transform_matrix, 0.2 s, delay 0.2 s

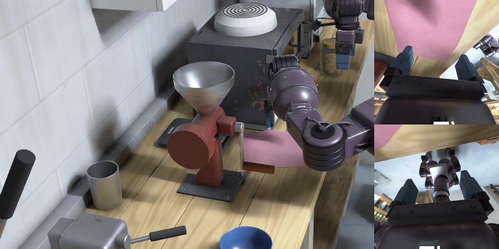R 458 -31 219, 0 0 -100, 0 -100 0, 94. L 591 196 105, -1 0 -100, -95 -32 1, 94. Camera 208 1736 1021, 36 -79 -50, -92 -37 -8
right matrix: 1.000 0.000 -0.001 0.458 0.000 -1.000 0.000 -0.031 -0.001 0.000 -1.000 0.219; gripper: 0.094
left matrix: 0.319 -0.948 -0.010 0.591 -0.948 -0.319 -0.002 0.196 -0.001 0.010 -1.000 0.105; gripper: 0.094

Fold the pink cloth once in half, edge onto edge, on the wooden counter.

right matrix: 1.000 0.000 0.000 0.458 0.000 -1.000 0.000 -0.031 0.000 0.000 -1.000 0.219
left matrix: 0.286 -0.958 0.003 0.592 -0.958 -0.286 0.006 0.188 -0.005 -0.004 -1.000 0.105
